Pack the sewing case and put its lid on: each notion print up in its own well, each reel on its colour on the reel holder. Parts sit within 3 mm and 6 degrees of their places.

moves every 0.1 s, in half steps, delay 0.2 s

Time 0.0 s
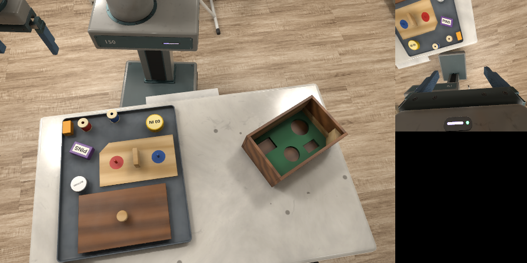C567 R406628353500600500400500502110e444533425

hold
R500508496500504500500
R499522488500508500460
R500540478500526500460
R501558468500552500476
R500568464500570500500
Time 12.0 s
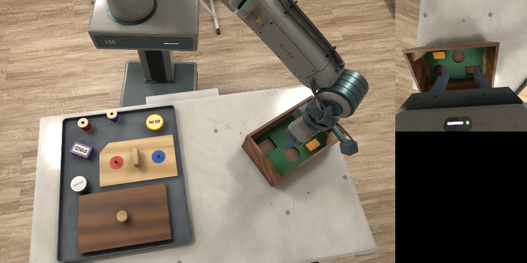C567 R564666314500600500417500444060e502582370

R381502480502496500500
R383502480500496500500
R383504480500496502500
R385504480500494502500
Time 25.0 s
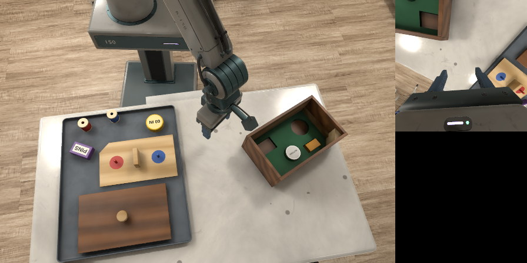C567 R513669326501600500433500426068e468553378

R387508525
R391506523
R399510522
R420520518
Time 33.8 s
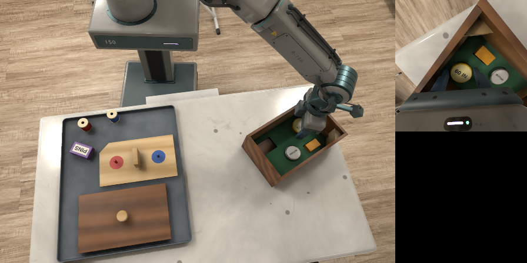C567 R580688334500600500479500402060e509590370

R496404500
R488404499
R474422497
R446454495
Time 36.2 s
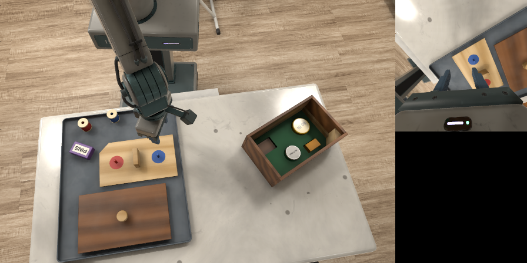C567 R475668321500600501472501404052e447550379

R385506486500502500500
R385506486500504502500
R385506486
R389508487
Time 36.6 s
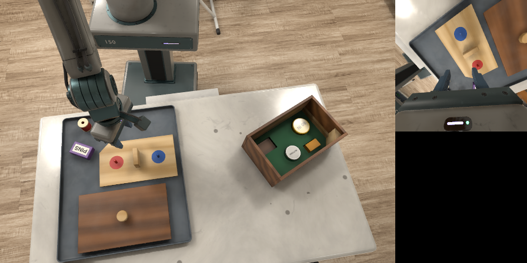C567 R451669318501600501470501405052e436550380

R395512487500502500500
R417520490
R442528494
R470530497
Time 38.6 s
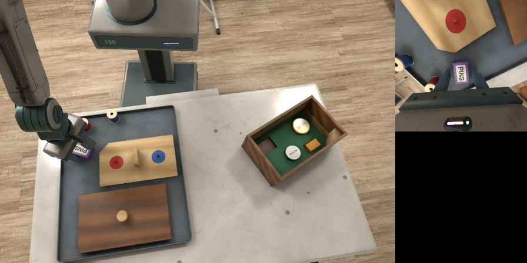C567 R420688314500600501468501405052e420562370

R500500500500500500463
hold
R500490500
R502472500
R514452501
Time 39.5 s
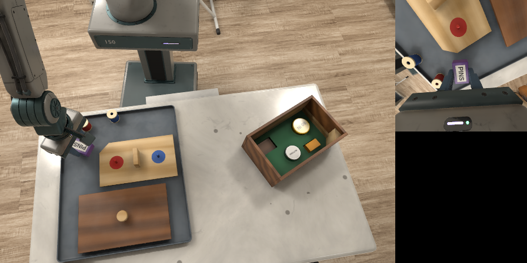C567 R423680314500600500468500405035e423557374

R616484502500476500500
R616484502500476498500
R616484504500474498500
R616484504500474500500
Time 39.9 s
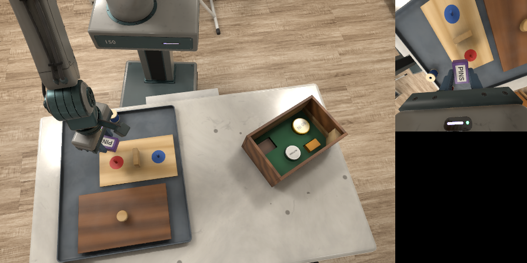C567 R445674315499600500481500402035e433553376

R616486504500474500500
R616486502500474500500
R617486500500474500500
R617486500500474498500
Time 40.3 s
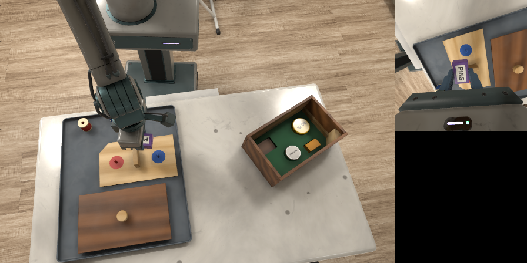C567 R469670316500600500499500400035e442552375

R616486502500474498500
R616486502500474500500
R616484502500474500500
R614486504500476500500
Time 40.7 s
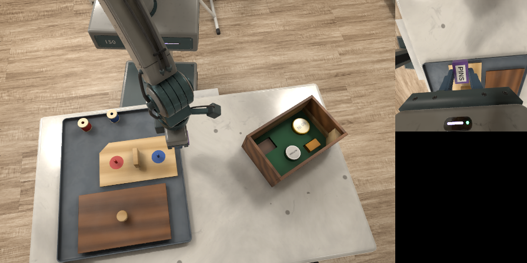C567 R493668316500600501518501402035e452555372

R614484504500474498500
R616486504500474498500
R618486504498474500500
R616488504498476500500
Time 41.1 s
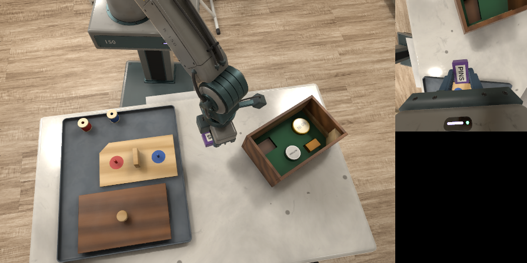C567 R516664317500600501535501406035e462559368

R612486503500480500500
R596492502500484500500
R578500500
R550510501498496498500
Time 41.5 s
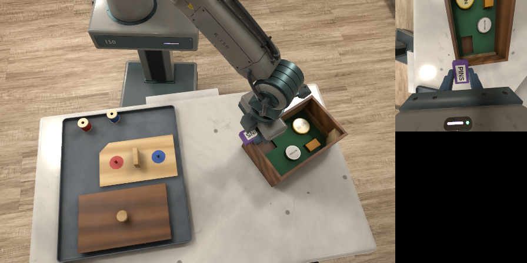C567 R540662318499600501551501414035e476567365

R524516500
R506516499
hold
hold
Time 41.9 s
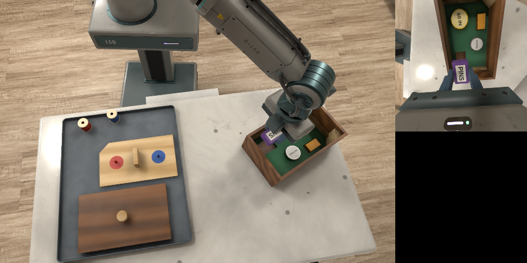C567 R552663318500600500555500416035e483573364

hold
hold
R500500500
R500508500
R498524502
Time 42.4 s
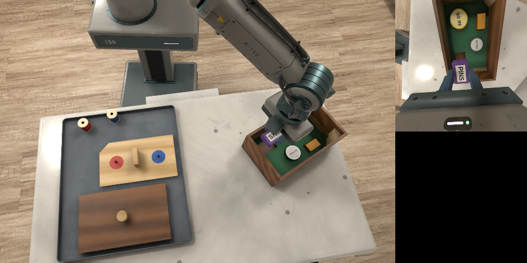C567 R552664318500600500554500416035e484573363

R498544502
R498560502
R500566502
R500562502
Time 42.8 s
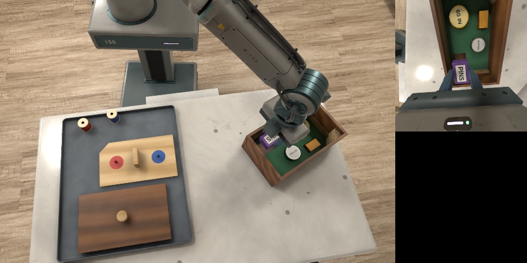C567 R552671318500600500554500416035e484575362

R500548500500500500500
R500532500
R500516500
R500506500
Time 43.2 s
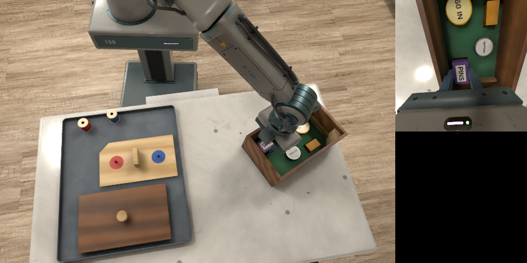C567 R552682318500600500554500416035e487580360

hold
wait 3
R500500500
R500504498
R500508498
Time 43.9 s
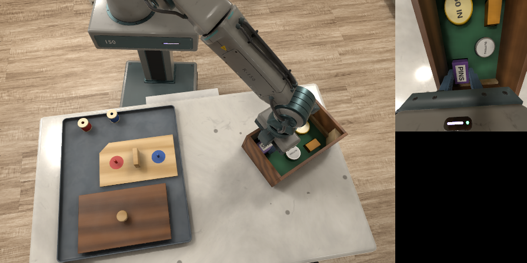C567 R552684318500600500554500416035e487582359

R500512500
R500512502
R500512502
R500510500
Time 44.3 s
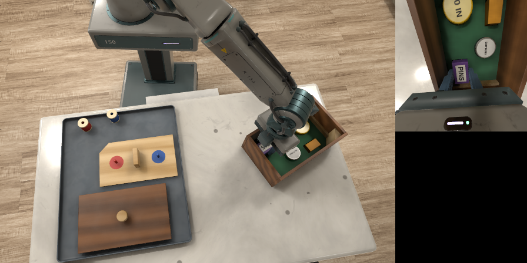C567 R552686318500600500554500416035e487583359

R498508500
hold
hold
R500500500
hold
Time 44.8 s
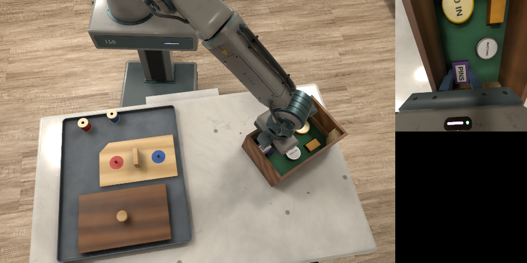C567 R552687318500600500554500416035e488584358

hold
hold
R500500500500500500514
R500500500500500500504
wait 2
R500494500
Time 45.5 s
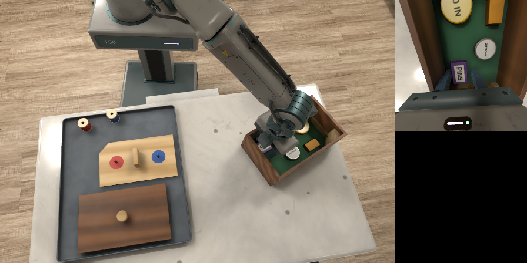C567 R552687318500600500554501416039e488584358

R500478500
R500454500
R498424498
R494408499
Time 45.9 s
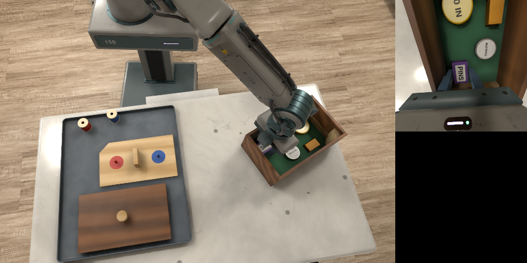C567 R552686318500600500554500416039e488583359

R480418498500498500500
R458444498500492500496
R426474493502480500500
R399494490502470500500
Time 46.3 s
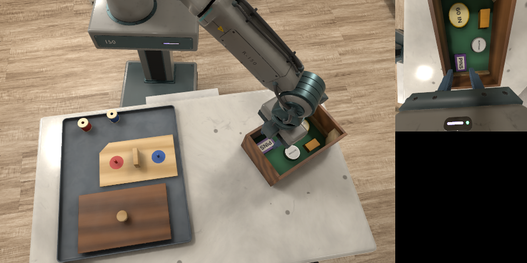C567 R551669318500600500555500416039e484574362

R385506488500460500500
R383508488500454500500
R382508490500452500500
R380508490500452502500
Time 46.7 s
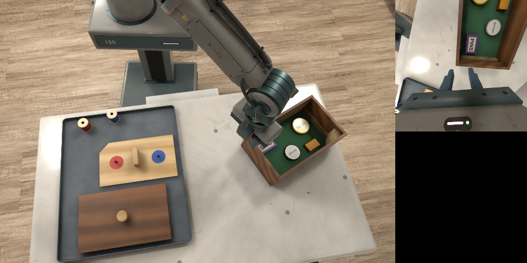C567 R532667316500600500570500429035e470567363

R380508490500452502500
R381508488500452500500
R381508486502452500500
R381508486502452500500
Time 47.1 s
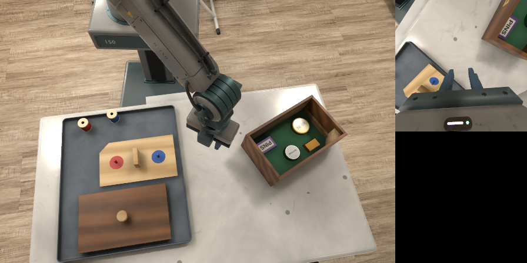C567 R507668314499600499590500457035e453562364

R383508488500452500500
R385508488500454500500
R388508491500458500500
R399512490500466500500
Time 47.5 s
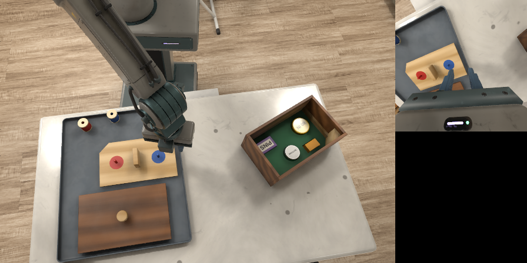C567 R483670311500600500600500490035e436562366

R424522492500480500500
R450530495500490502500
R478530498
R492520499500500500500
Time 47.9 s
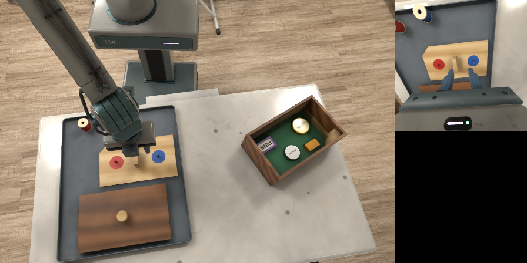C567 R462673309500600500599500514035e422563368

R500510502
R500504500
hold
hold
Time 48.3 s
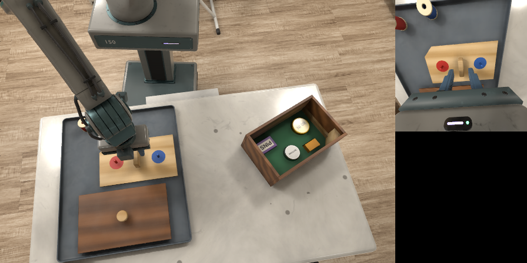C567 R459677309500600500599500515035e421565366

hold
R500514500
R502528500
R502538498
R500536498
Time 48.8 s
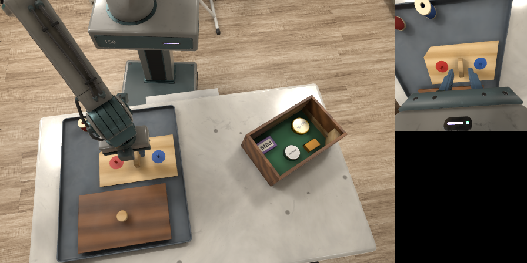C567 R459679309500600500599500515035e421566366

R500528500
R500518500
R500510500
hold
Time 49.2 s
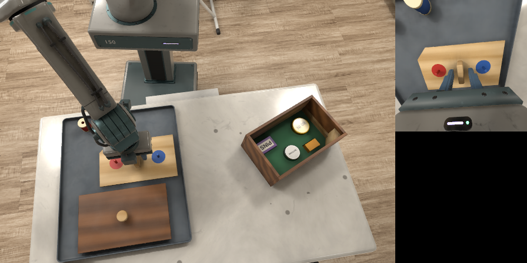C567 R459686308500600500599500515035e421569362

hold
hold
R500498500500500500465
hold
R500500500
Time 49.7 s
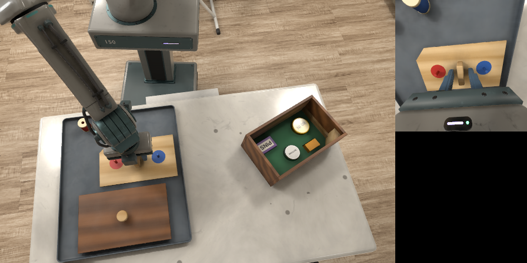C567 R459687308500600500599500515035e421570362

hold
R500490500
R500472500
R504444500
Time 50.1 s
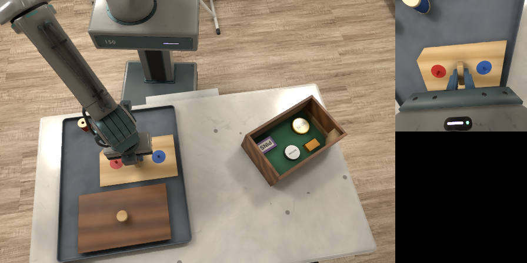C567 R459687308500600500599500515013e421570362

R512418501
R534418503500510500500
R565440509500526500500
R591464511500546500500
